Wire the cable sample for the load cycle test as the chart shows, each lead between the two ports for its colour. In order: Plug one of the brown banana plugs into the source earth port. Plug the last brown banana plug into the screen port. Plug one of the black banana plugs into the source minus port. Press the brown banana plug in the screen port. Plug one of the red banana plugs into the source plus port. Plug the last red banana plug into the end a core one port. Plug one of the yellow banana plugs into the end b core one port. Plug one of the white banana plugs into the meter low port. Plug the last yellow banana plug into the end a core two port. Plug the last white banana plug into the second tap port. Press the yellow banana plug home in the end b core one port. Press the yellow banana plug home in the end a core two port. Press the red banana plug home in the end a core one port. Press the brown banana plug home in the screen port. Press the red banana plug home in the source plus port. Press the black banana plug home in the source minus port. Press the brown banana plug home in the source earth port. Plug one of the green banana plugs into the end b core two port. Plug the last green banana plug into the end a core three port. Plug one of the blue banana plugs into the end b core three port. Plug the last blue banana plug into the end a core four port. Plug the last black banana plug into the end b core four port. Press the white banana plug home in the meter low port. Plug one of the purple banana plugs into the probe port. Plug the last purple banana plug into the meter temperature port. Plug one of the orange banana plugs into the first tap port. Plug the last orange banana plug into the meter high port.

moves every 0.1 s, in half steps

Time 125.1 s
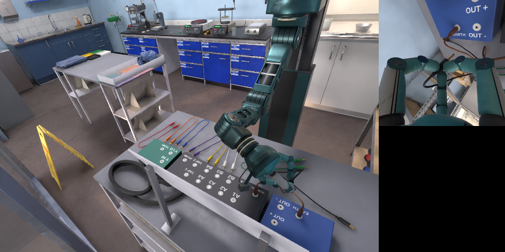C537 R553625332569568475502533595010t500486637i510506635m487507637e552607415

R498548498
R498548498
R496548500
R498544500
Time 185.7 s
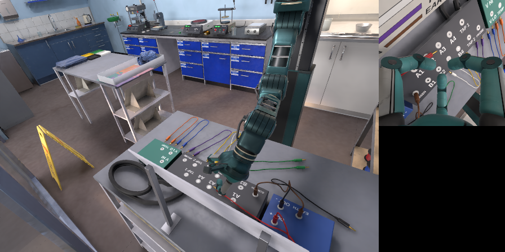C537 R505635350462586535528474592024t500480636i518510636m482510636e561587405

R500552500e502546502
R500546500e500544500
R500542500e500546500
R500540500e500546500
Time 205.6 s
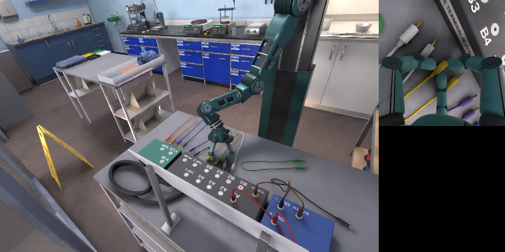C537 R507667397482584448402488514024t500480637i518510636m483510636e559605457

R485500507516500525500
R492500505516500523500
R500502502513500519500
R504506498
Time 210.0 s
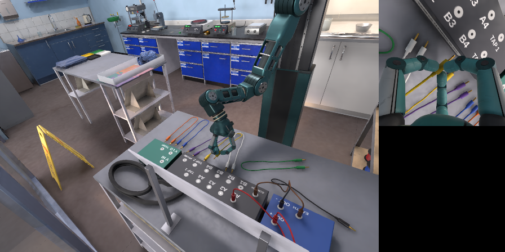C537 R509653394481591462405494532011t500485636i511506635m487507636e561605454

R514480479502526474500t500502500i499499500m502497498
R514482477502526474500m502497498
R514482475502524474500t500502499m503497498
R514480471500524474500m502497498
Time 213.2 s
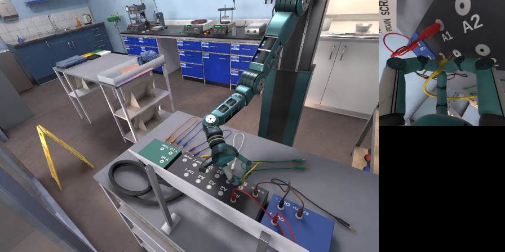C537 R525648353549569447536539585010t500486636i510506635m488507636e552594438

R498502500506508494500m502497498
R498504500511514489500m502497498
R498504500509512491500i501500500m502497498
R500504500i501500500m502497498
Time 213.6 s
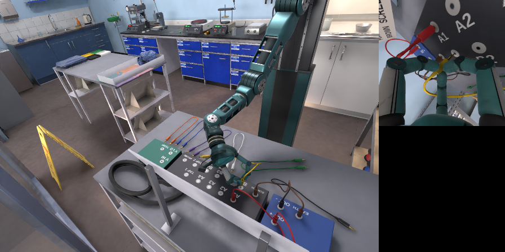C537 R525648353549569447545532584010t500486636i510506635m488507636e553595439

R500506500m501497498
R500506502m501497498
R500506500m501497498
R500506502m501497499
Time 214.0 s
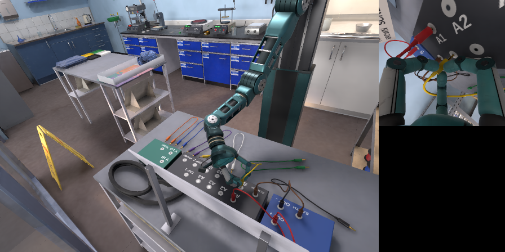C537 R525650353549570447545532584011t500486636i511506635m488507636e553595439

R498504502502500502500m501497499
R496502506506500504500m501497499
R496502506509502509500m501497498
R498502506513502509500m502497498
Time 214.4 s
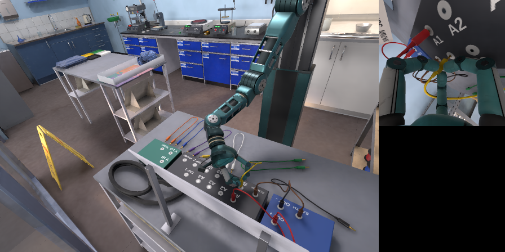C537 R524650354547572449544530584011t500486636i511506635m487507636e554596439

R498502506517502511500
R498502504519502514500
R500500502519504516500
R500500500519506514500
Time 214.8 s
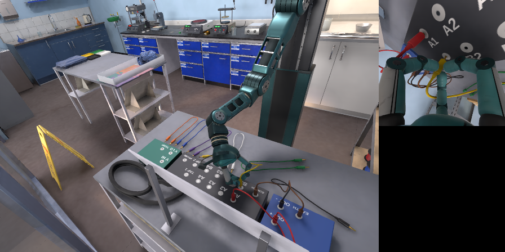C537 R523651355538583459544523587011t500485636i511506635m487507636e557598439

R500500500521506514500
R500498500519506514500
R500498500511504509500
R500500500504502502500
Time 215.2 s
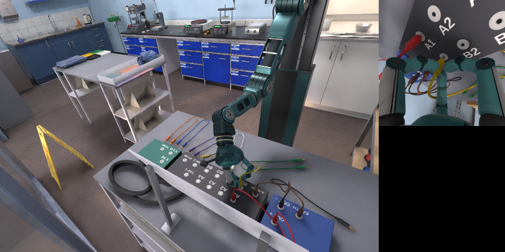C537 R523651356529590469546516588011t500485636i511506635m487507636e560598437

hold
hold
Rt500504498i497498499m505497498
Rt500506497i495497497m507496496
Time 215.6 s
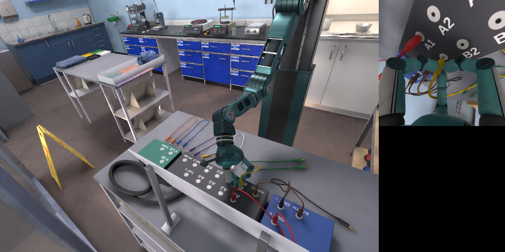C537 R523651356529590469546516587011t500485637i510506634m487507636e560598437

R500502500
R500506500t500508495i495497497m509495494
R500508500t500507496i498499499m508495495
R500510500t500508495i497499499m510494494
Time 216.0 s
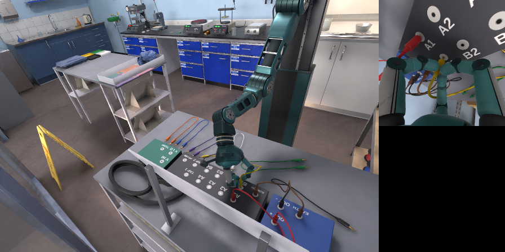C537 R523651356529590468546516587007t500485637i505503631m487507636e560598437

R500512500t500509494i497498498m511494492
R500514502t500510494m512493492
R500514502t500511493i496498497m513492491
R500514502m514492490
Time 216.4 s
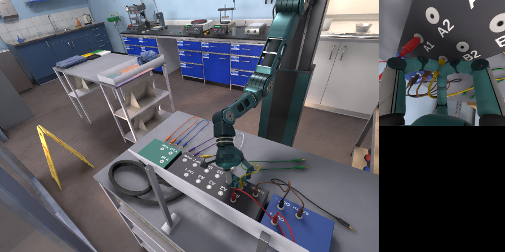C537 R523652355529590468546516587005t500486637i503502631m487507636e560598437

R500514502m513492491
R500516502i497498498
Rt500510494i498499500m512493492
hold
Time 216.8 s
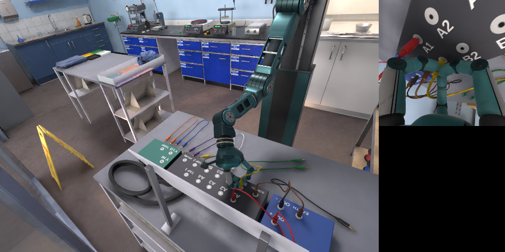C537 R523653355529590468546516587005t500486637i503502630m487507637e560598437

R500512502
Rt500509494i499499500
Rm511494493
R500508502t500508495i500500501
R500506502
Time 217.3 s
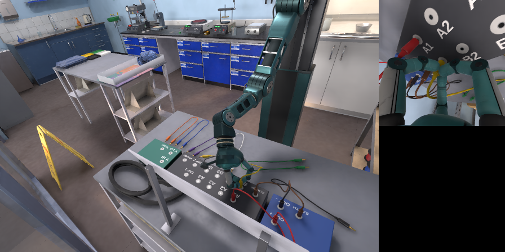C537 R523653355529590468546516587005t500486637i503502630m487507637e560598437

R500502500m510494494
R500496500
R500494500
Rt500507496i501501502m509495495
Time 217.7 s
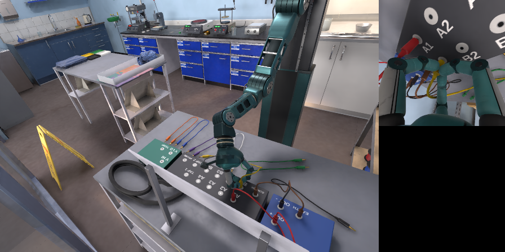C537 R523653355529590469546515587005t500486638i503502631m488507637e560598437

Ri501500501
hold
Ri501500501m508496495
R498498500t500506496i502501501m506496495
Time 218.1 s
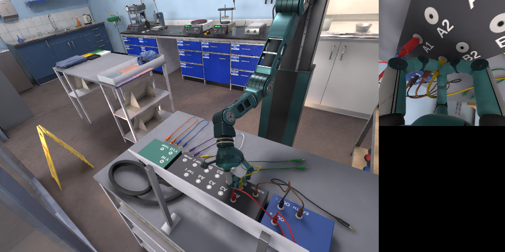C537 R523653355529590469546515587005t500486638i504502632m488507638e560598437

R498500500t500501497i507504503m502499497
Rt500495498i511507503m496502498
R498494502t500494499i512507503m495503499
R498492502t500494499m494503499
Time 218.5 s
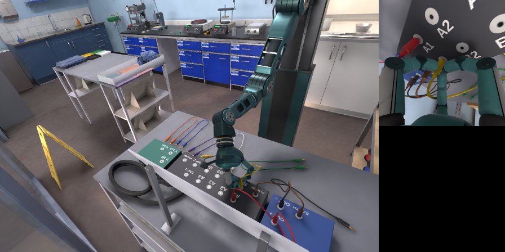C537 R523652355529590468546516587017t500482637i514508636m485509636e560598437

Rt500497500
R500502502m498501500
hold
hold
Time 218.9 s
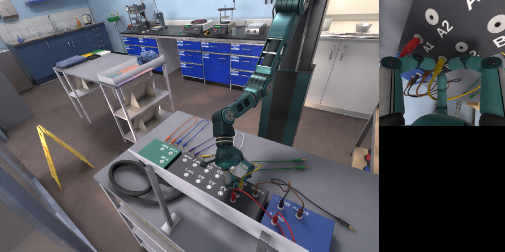C537 R523652356529590469546516587025t500479637i518510637m482511636e560598437

hold
R500496500m501500500
R500482500e500482500
R502466500e500464500
R502456500e500454500
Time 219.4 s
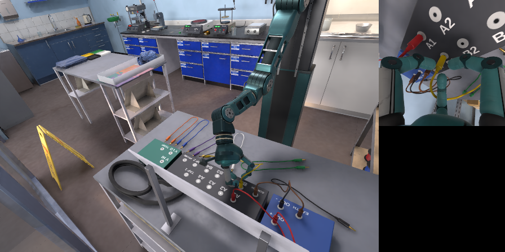C537 R523648356529590469546516587025t500479637i518510637m482510636e560594437

R502460500e500458500
R500472500e500470500
hold
hold
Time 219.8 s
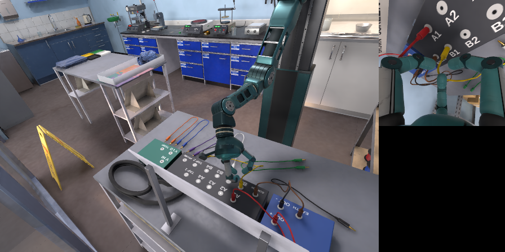C537 R523642356529590469546516587024t500479637i518510637m483510636e560588437

hold
hold
R500498500
R500496502
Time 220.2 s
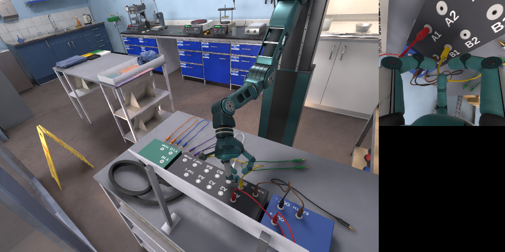C537 R523642356529590469546516587024t500479637i518510637m483510636e560588437

R495486510500496502500
R493482515502492506500
R495484516501482510500
R499492514501474514500
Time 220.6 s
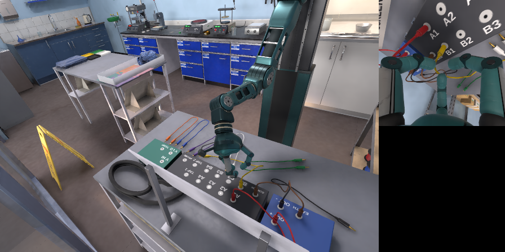C537 R522639359527592472536517591024t500479637i518510637m483510636e560589438

R497496512499470516500
R497498512499470516500
R497498514501472518500
R497496516501470518500
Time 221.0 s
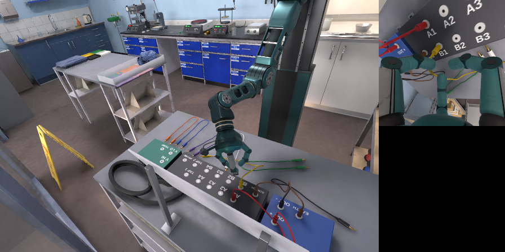C537 R521639362520595477513521597024t500479637i518510637m483510636e559589438

R499498518501468518500
R498500520501468518500
R498502520501470516500
R496504520501472516500
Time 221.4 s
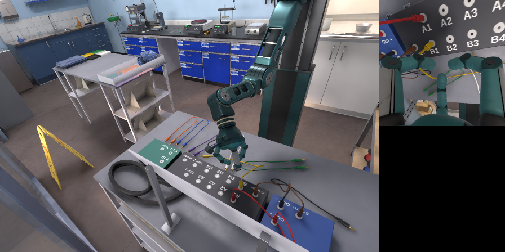C537 R520639366513597481490521597024t500479637i518510637m483510636e559589439

R498504520501472516500
R498504520501470516500
R496504522501470516500
R496504522501472516500
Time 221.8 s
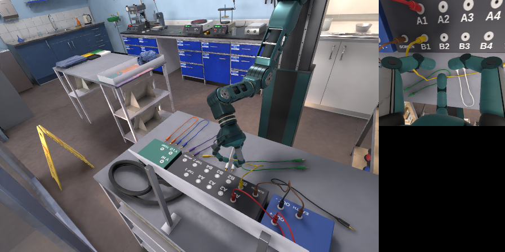C537 R519640371503598483464517592024t500479637i518510637m483510636e560590441

R496506522501472516500
R496508524501470516500
R496508524501470518500
R496508522501472518500
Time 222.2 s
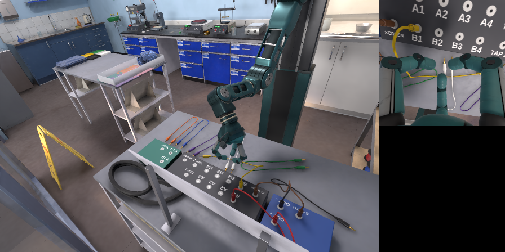C537 R518641375494598483443511582024t500479637i518510637m483510636e561592443

R496510522503472516500
R496512524503470516500
R494512526501468518500
R494512526501468518500
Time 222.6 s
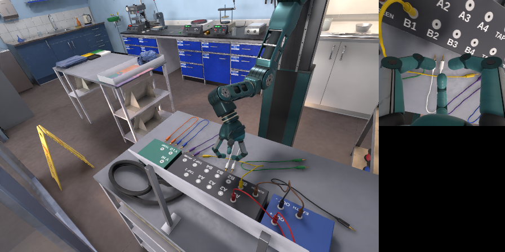C537 R517644381485597481425501567024t500479637i518510637m483510636e562594446

R496512524501470516500
R496512522501472516500
R494514522501472516500
R494516522501472518500
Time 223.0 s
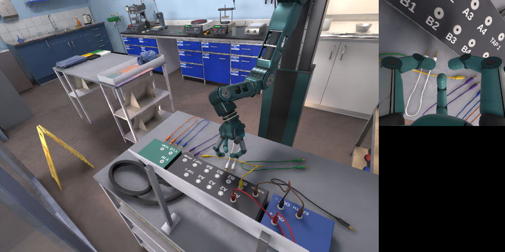C537 R516646385477595477413491549024t500479637i518510637m483510636e564595448

R496516520501472518500
R496516520501470516500
R495516518501470516500
R495518516501472516500
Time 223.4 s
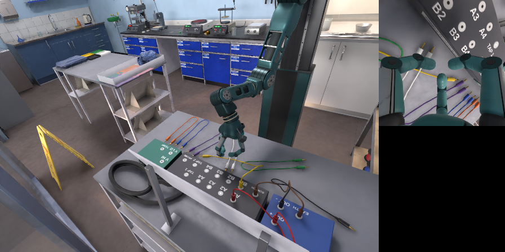C537 R515650389471591472406479529024t500479637i518510637m483510636e567597451

R497520516503472518500
R499520514501472518500
R499518512501470516500
R497520512501470516500
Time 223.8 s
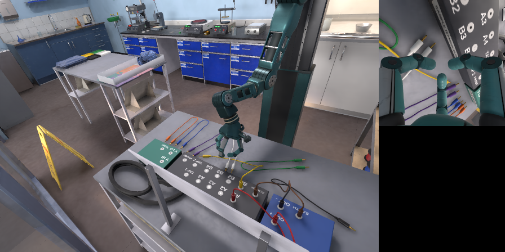C537 R514654392467588466406468510024t500479637i518510637m483510636e569599454

R497524510501470518500
R498524506501472518500
R500524504501482512500
R500520502502492506500
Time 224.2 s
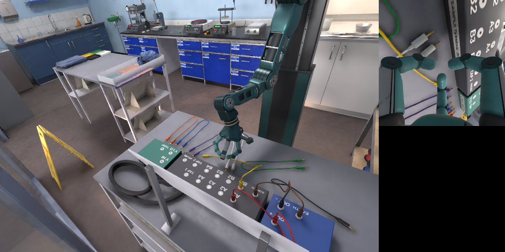C537 R514659393464584460410457492024t500479637i518510637m483510636e571600455

R500510502500496502500
hold
hold
R498508496507502513500
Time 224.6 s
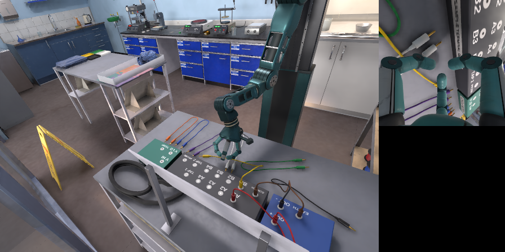C537 R513660393463584460411456491024t500479637i518510637m483510636e571600455

R497516492512502527500
R496518494512500529500
R498516498508500525500
R506512498505500514500
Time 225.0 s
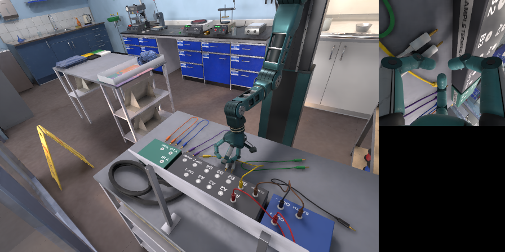C537 R512663392448579466420442487024t500479637i518510637m483510636e576601455

R514508495
R516506495496500494500
R514508495493500483500
R508510497492500477500
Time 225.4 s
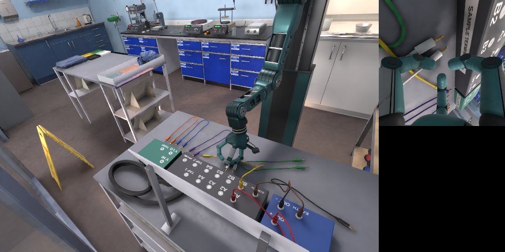C537 R516665391453580464417446489024t500479636i518510637m483510636e576601455

R502510498490500473500
R500510500488500473500
R500512500488500473500
R502512498490500473500
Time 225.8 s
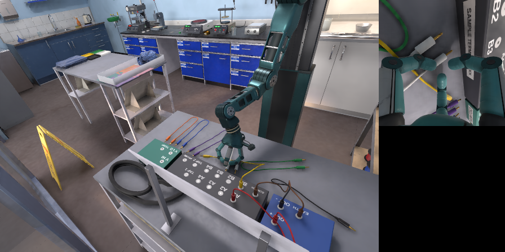C537 R517668391469585457408463493023t500481635i518510637m483510636e570599454

R502512498490500475500
R502510498491500481500t500498502
R500508498495500488500
R500504498
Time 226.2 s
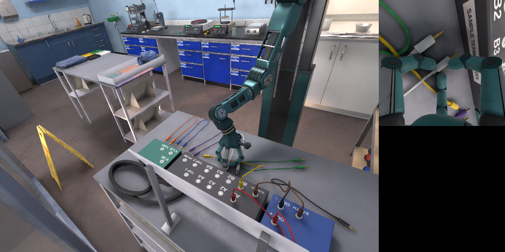C537 R517670390480586453404474494024t500480637i518510637m483510636e565597453

hold
hold
hold
hold
Rt500501500i499500500
